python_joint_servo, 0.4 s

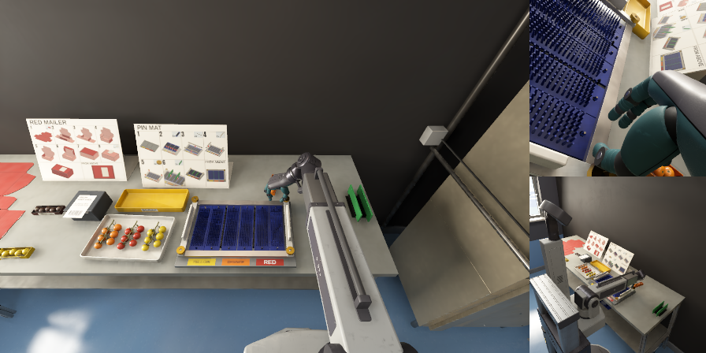R joints -2 82 122 37 -77 -85, 647 139 73, -1 0 -100, 15 99 0, 32, tips 22 24 121, 24 71 123, 6 71 122, -9 32 79, -17 28 71. Torso joints 701. Base. Head 1 46. Camera 33 174 832, 70 2 -72, 3 -100 0
arm.servo_j([-0.043, 1.440, 0.122, 0.652, -1.352, -1.488])
arm.gripper.move(0.032)
arm.move_thumb(0.022, 0.024, 0.121)
arm.move_index(0.024, 0.071, 0.123)
arm.move_middle(0.006, 0.071, 0.122)
arm.move_ring(-0.009, 0.032, 0.079)
arm.move_little(-0.017, 0.028, 0.071)
torso.move(0.701)
base.move(0.000, 0.000, 0.000)
head.move(0.025, 0.800)

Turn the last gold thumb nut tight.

arm.servo_j([0.005, 1.440, 0.138, 0.656, -1.381, -1.531])
arm.gripper.move(0.033)
arm.move_thumb(0.015, 0.023, 0.122)
arm.move_index(0.023, 0.071, 0.123)
arm.move_ring(-0.009, 0.031, 0.077)
arm.move_little(-0.016, 0.028, 0.072)
head.move(0.027, 0.800)
